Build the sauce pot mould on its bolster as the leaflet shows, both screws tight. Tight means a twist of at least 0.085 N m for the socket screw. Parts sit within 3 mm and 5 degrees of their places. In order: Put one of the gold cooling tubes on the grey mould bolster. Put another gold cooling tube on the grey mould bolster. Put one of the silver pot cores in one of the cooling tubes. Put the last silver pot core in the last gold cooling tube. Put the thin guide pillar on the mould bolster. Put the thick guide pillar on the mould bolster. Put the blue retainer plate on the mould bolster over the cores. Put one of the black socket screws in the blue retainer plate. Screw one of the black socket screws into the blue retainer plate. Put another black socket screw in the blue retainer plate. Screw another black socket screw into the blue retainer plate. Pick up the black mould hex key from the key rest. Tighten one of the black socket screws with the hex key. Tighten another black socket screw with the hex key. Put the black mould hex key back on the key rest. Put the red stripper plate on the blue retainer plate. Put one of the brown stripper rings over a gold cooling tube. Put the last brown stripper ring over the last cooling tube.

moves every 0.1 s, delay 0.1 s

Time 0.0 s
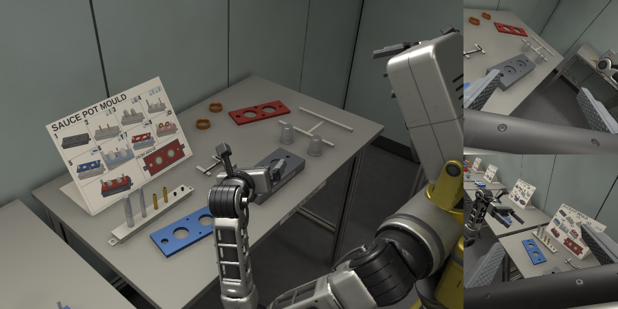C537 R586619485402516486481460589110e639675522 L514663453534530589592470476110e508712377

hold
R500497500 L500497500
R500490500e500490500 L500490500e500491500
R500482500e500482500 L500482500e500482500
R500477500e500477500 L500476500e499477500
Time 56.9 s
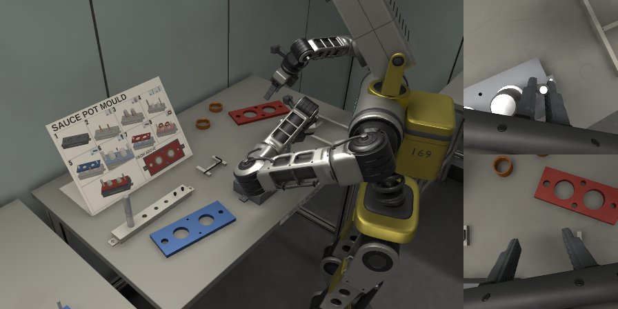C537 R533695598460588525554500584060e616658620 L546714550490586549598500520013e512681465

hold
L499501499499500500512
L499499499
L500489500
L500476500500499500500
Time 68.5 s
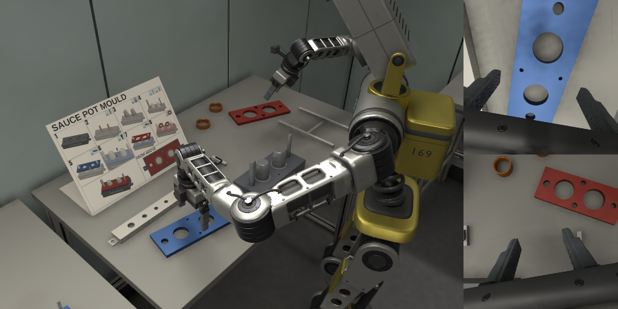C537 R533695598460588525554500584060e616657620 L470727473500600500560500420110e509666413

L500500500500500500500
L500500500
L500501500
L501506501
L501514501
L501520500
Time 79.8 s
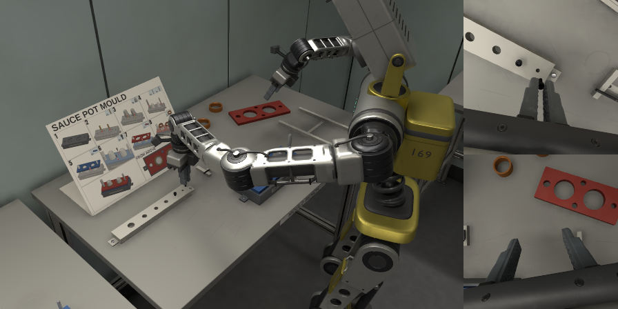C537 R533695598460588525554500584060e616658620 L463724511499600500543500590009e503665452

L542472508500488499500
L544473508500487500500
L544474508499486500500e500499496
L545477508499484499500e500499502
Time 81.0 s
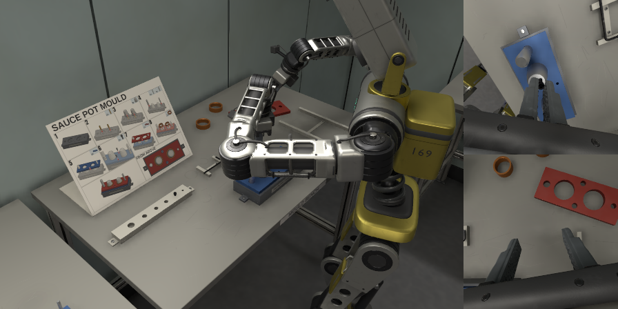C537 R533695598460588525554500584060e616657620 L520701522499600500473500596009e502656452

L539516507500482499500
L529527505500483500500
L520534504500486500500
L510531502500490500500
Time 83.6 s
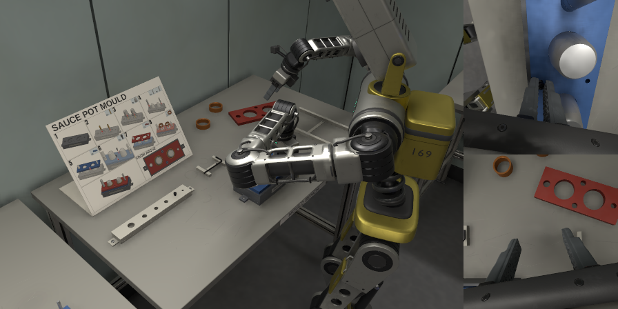C537 R533695598460588525554500584060e616657620 L536724525501600500445500583009e506670459

L500501500500547500500
L500501500500558500500
L500501500500560500500
L500501500501560500500
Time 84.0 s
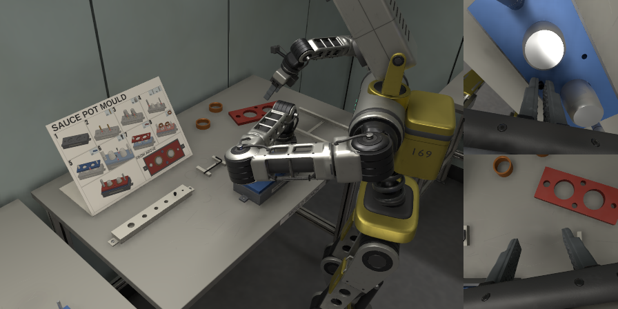C537 R533695598460588525554500584060e616657620 L536724525501600500509500600009e505667460

L500501500501560500500
L500501499500560500500
L500501499500560500500
L500500499500560500500
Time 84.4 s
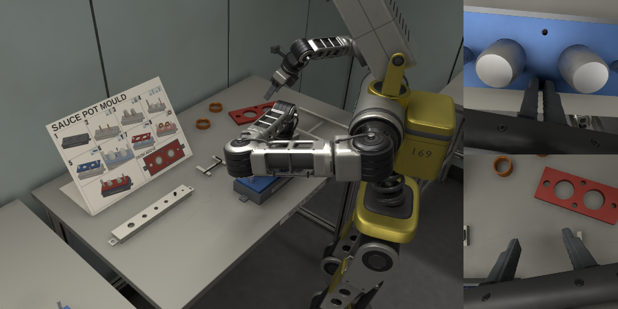C537 R533695598460588525554500584060e616657620 L536724525501600500584500555009e504663460

L500500499500560500500
L500500499500560500500
L500500499501560500500
L500500499500560500500
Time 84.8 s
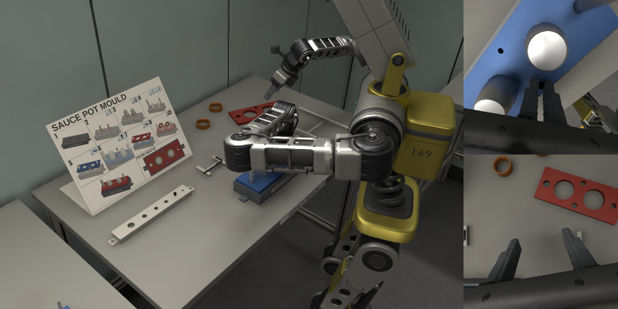C537 R533695598460588525554500584060e616657620 L536725525500600500595500469009e504659461

L500500499500560500500
L499500499500560500500
L499500499500560500500e499490501
L499500499500560501500
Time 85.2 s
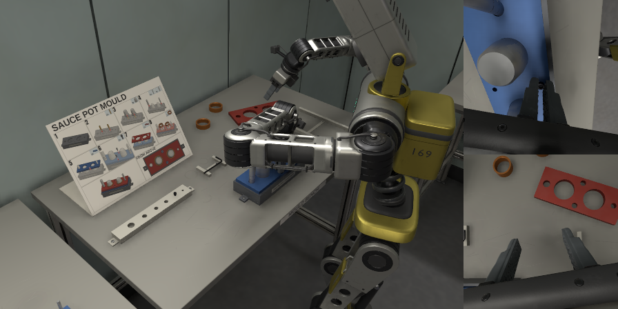C537 R533695598460588525554500584060e616657620 L536725525501600500536500407009e503656462

L499500499500560501500
L499500499500560500500
L499500499500560500500
L499500499500560501500
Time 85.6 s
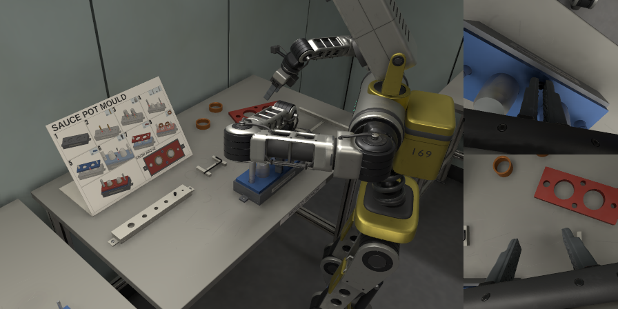C537 R533695598460588525554500584060e616658620 L536725525501600500450501414009e503653462

L499500499500560501500
L499500499500560501500
L499500500500556500510
L499500500500535500505
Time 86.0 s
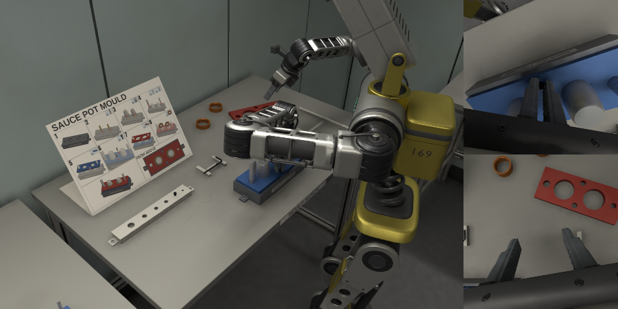C537 R533695598460588525554500584060e616658620 L536725525500600501401501485009e503651463

hold
L500499500500502501500
L500499500500496501500
L500500500500475500500
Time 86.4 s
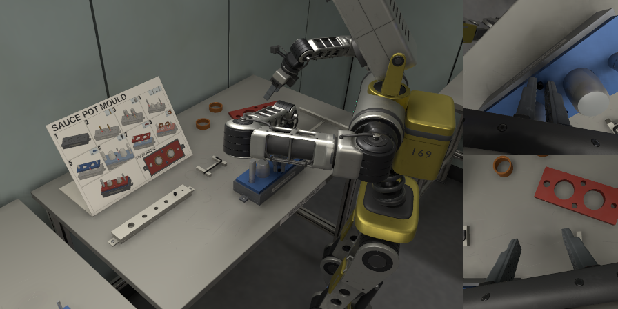C537 R533695598460588525554500584060e616658620 L536724525500600500400500505014e503650463

L500500500500453500500
L500500500499442500500
L500500499500440500500
L500500500500440500500e500501500
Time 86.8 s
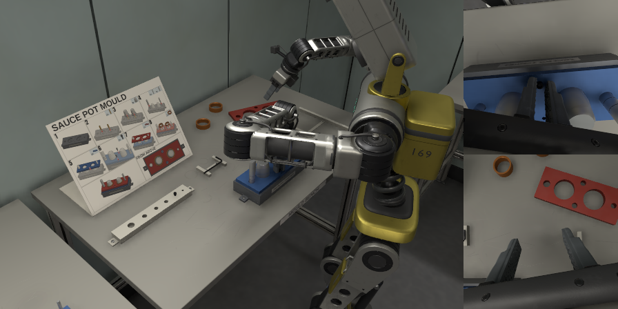C537 R533695598460588525554500584060e616658620 L536724525500600500420500440014e503652463

Re500498500 L500500500500440499500
L501500500500440500500
L500500499500440500500
L500501500500441500500
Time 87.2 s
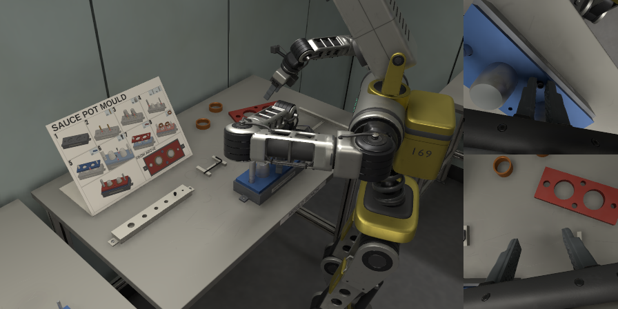C537 R533695598460588525554500584060e616657620 L536724525500600500496500400014e503653463

L500500500500441500500
L501500500500440500500
L500500500500440500500
L500500500500440500500
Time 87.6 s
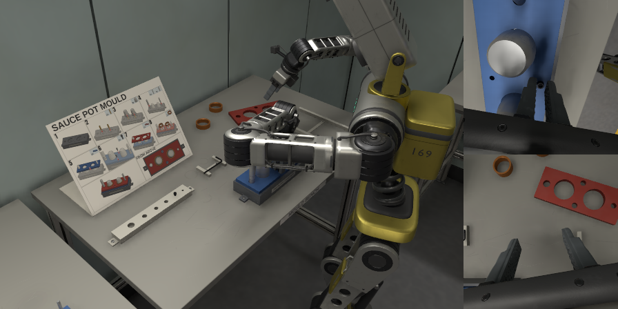C537 R533695598460588525554500584060e616657620 L536725525500600500575500434014e503656462

L500500500500440500500
L500500500500440500500
L500500501500440500500
L500500500500441500500
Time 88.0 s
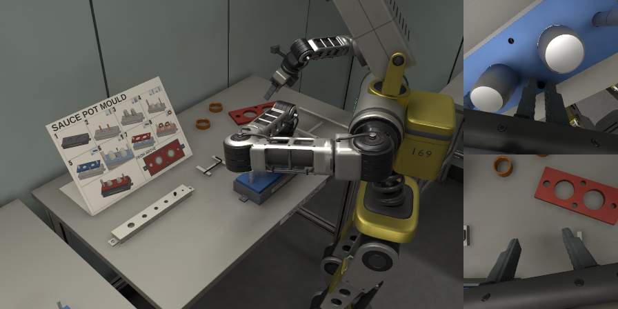C537 R533695598460588525554500584060e616657620 L536724525500600500599500517014e504659461

L500500500500441500500
L500500500500440500500
L500501500500440500500
L500500500500440500500
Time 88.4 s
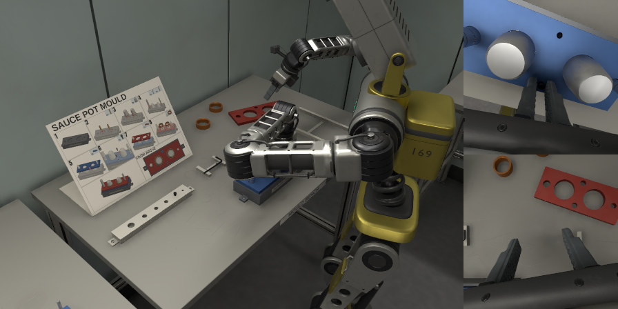C537 R533695598460588525554500584060e616657620 L536724525500600501549499587014e504664460

L500500500499440500500
L500500500499440500500e501508498
L500500500500445500487
L500500500500465500500
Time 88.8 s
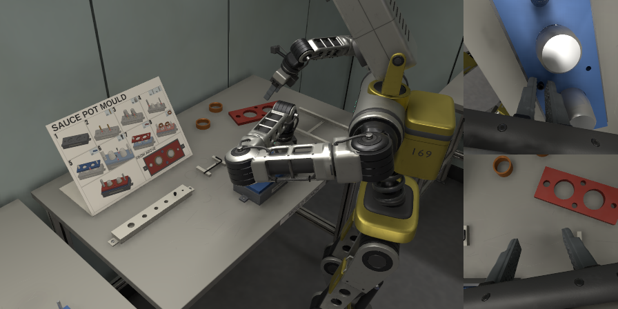C537 R533695598460588525554500584060e616657620 L536725525500600500463500593014e505668460

L500500500500487500500
hold
L500500500500504500500
L500500500500525500500
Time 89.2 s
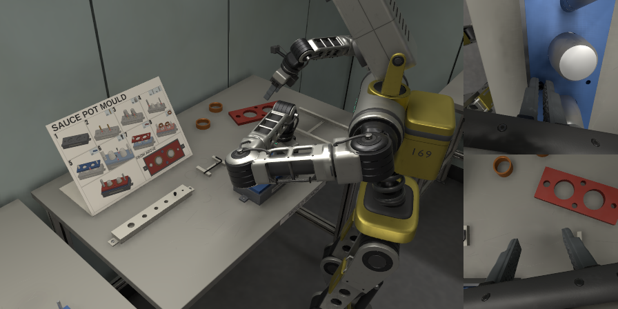C537 R533695598460588525554500584060e616657620 L536724525500600500445500584008e506670459

L500500500500547500500
L500500500500558500500
L501500500500560500500
L501500499500560500500
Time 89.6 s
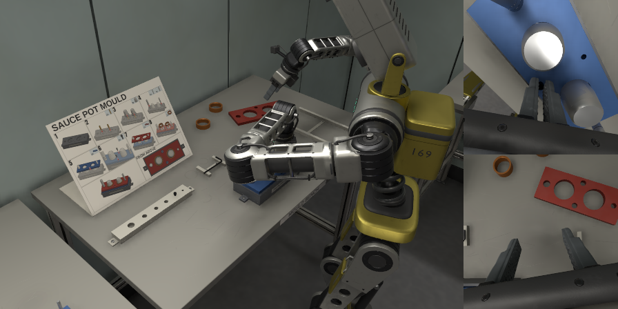C537 R533695598460588525554500584060e616657620 L536724525500600500511500599008e505667460

L501500499500560500500
L500500499500560500500
L500500499500560500500
L500500499500559500500
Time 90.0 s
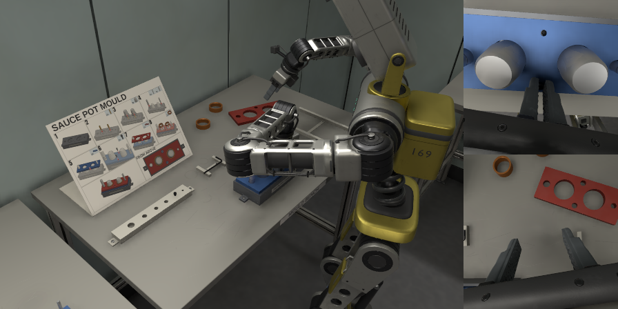C537 R533695598460588525554500584060e616657620 L536725525500600500584500554008e504662460

L500500498500559500500
L500500498500560500500
L500500498500560500500
L499500498499560501500
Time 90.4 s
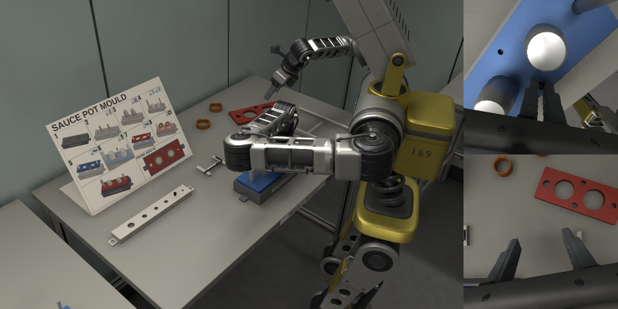C537 R533695598460588525554500584060e616657620 L537725525501600501595500469008e504659461

L499500498499560501500
L499500499500560501500
L499500499500560500500
L499500499500560500500
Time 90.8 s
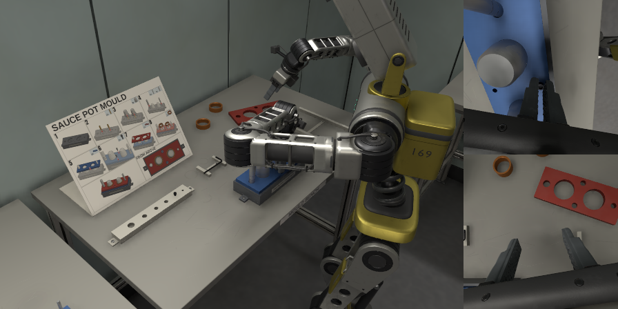C537 R533695598460588525554500584060e616657620 L537725525501600501535500406008e503656462

L499500499500559501500
L498500499500559501500
L498500499500560501500e500491502
L499500500500560500500
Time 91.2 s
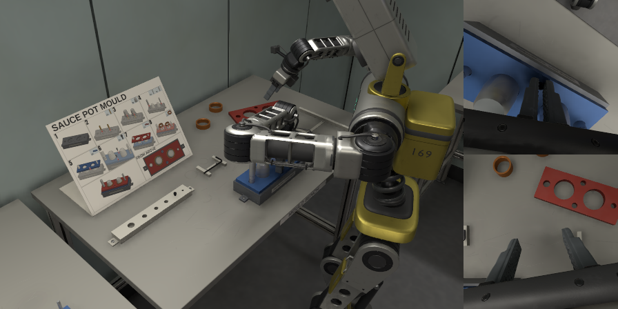C537 R533695598460588525554500584060e616657620 L537725525501600500450501414008e503654462

L499500500500560500500
L499500500500560501500
L499500500501556501500
L499500500500535500500
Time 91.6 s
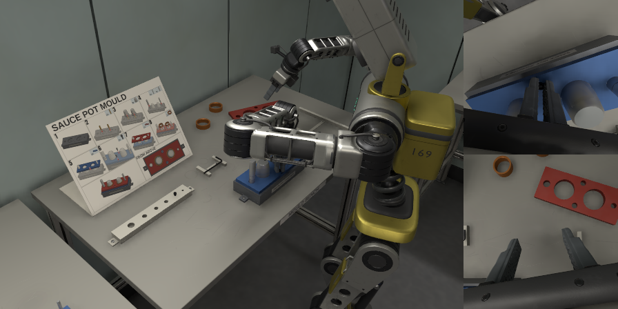C537 R533695598460588525554500584060e616657620 L536725525500600500401500485008e503651463

L499500500500513500500
hold
hold
L500500500500499500510
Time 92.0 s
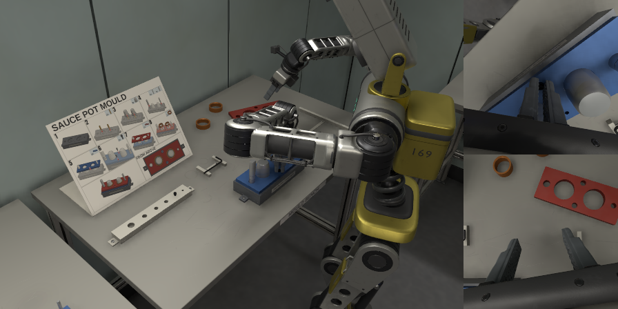C537 R533695598460588525554500584060e616657620 L536725525501600500400501506008e503650463

L500500500500499500506
hold
L500500500
L500500500500496500500
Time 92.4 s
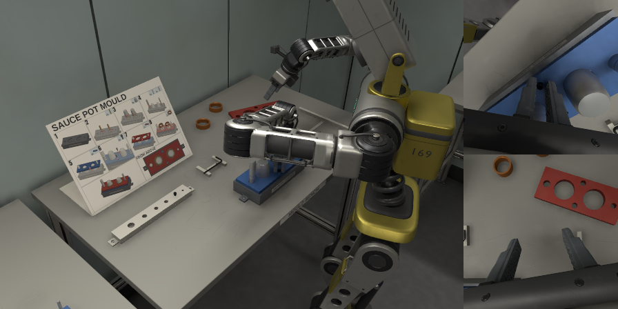C537 R533695598460588525554500584060e616657620 L536725525501600500400501505014e503650463

L500500500500476500500
L500500500500453500500
L500500500500442500500
L500500500500440500500
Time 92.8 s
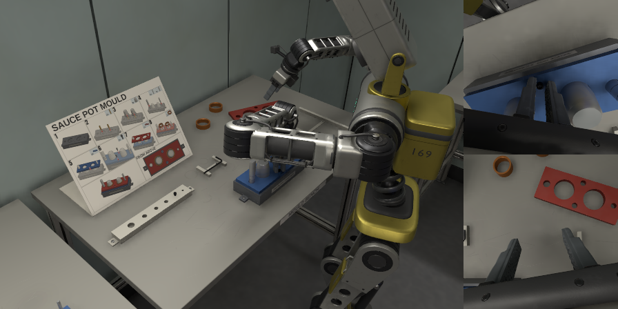C537 R533695598460588525554500584060e616657620 L536725525500600500409500460014e503651463

L500500500499440500500e500502500
L500500500499441500500
L500500500500441500500
L500501500500440500500
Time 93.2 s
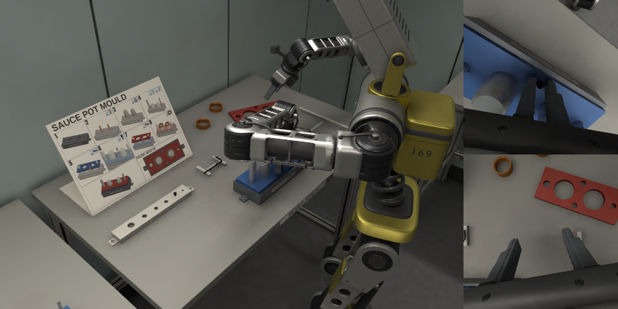C537 R533695598460588525554500584060e616657620 L536725525500600500473500404014e503653463

L500501500500440500500
L500500500500440500500
L500500500500440500500
L500500500500440500500
